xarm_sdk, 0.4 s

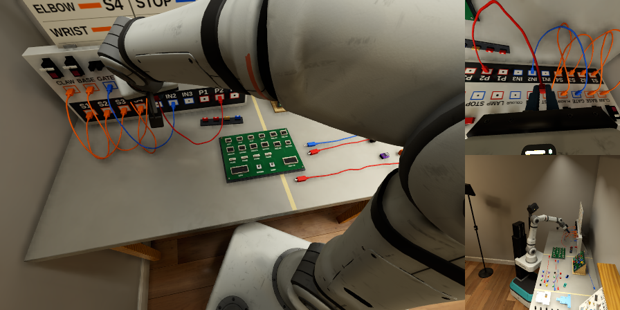R 296 506 178, 45 44 -78, -69 72 1, 12. Base. Head 21 56. Camera -10 176 498, 52 20 -83, 36 -93 0
arm.set_servo_cartesian([295.9, 506.2, 178.3, 179.3, 38.9, -136.4])
arm.set_gripper_position(92)
base.move(0.0, 0.0, 0.0)
head.move(20.9, 55.9)

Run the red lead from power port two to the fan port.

arm.set_servo_cartesian([358.5, 527.2, 162.5, 179.7, 39.4, -148.2])
arm.set_gripper_position(0)
base.move(0.1, 0.1, 0.0)
